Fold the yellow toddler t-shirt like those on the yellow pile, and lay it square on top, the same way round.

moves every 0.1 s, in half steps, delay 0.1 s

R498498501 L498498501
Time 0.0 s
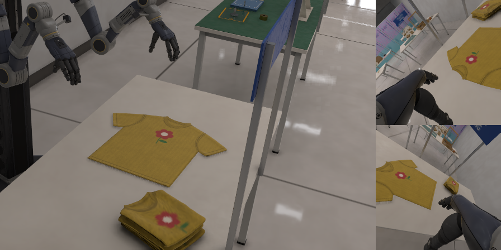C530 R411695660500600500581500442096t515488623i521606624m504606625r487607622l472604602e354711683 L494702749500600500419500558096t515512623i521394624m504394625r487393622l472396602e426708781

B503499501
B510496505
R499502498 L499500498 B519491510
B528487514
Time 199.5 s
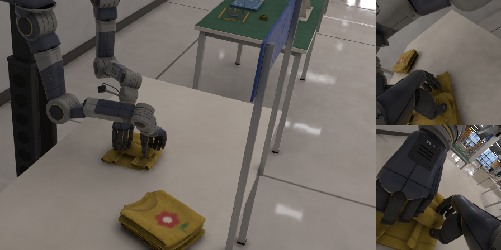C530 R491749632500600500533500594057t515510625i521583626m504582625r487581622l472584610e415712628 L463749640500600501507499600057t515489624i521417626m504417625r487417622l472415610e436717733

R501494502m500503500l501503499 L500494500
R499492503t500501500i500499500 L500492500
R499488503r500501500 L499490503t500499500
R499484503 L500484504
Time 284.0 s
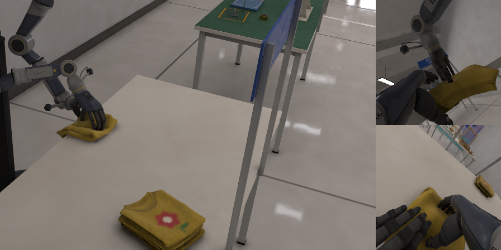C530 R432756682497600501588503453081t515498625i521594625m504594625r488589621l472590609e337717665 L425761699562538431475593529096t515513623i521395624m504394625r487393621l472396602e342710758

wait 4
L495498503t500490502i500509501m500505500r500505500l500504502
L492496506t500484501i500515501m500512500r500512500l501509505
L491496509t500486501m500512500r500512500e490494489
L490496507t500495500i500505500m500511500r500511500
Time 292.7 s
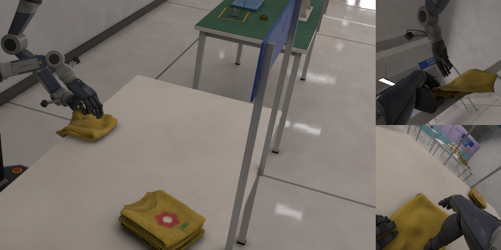C530 R426739678511599497594489469096t515488623i521604625m504606625r487607622l473602604e323717671 L420758703562538431475593528007t516461622i521440625m504439625r487443622l473442609e332712764

R466480485496482487500
R464490486497482486500
R463498489497484484500
R463502491498484483500
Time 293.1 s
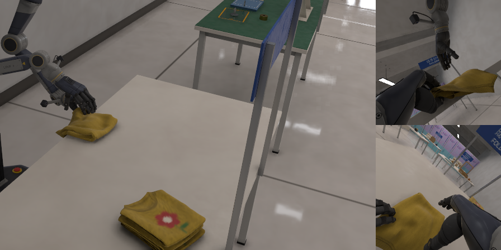C530 R419736675523597496596477483096t515488623i521604625m504606625r487607622l473602604e308717676 L420758703562538431475593528007t516461622i521440625m504439625r487443622l473442609e332712764

R461502492499484485500
R459502493499486485500
R460504495499488485500
R461504497498488487500
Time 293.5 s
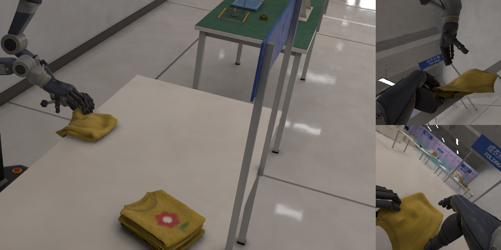C530 R411737674534594499594466493096t515488623i521604625m504606625r487607622l473602604e293713682 L420758703562538431475593528007t516461622i521440625m504439625r487443622l473442609e332712764

R463506498498488487500
R469508500499490489500
R471506501500492491500
R473506500500492491500
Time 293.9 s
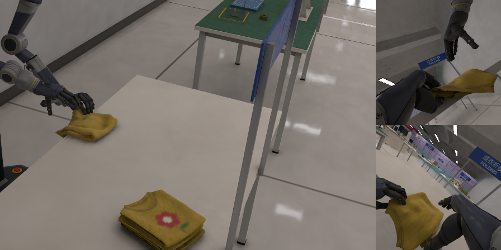C530 R404738674542591501591458501096t515488623i521604625m504606625r487607622l473602604e283709683 L420758703562538431475593528007t516461622i521440625m504439625r487443622l473442609e332712764

R481506498
R491502500
hold
hold
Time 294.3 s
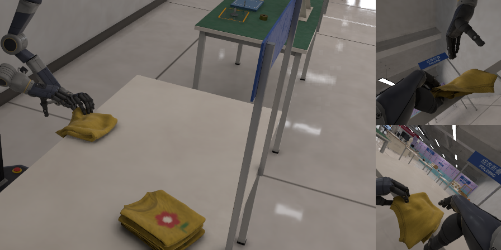C530 R402739674544590502590456503096t515488623i521604625m504606625r487607622l473602604e279707682 L420758703562538431475593529007t516461622i521440625m504439625r487443622l473442609e332712764

hold
hold
hold
hold
R499498503
hold
hold
R498500501
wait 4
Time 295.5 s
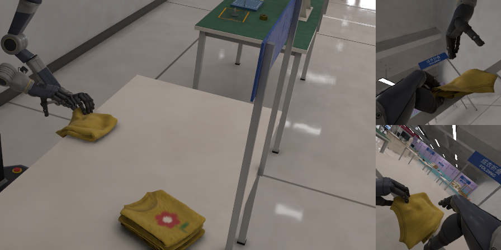C530 R402739674544590502590456503096t515488623i521604625m504606625r487607622l473602604e279707682 L420758703562538431475593529007t516461622i521440625m504439625r487443622l473442609e332712764

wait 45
R495518489499510498500
R491534478501520497500
R489538477502520495500
R489534481501518493500
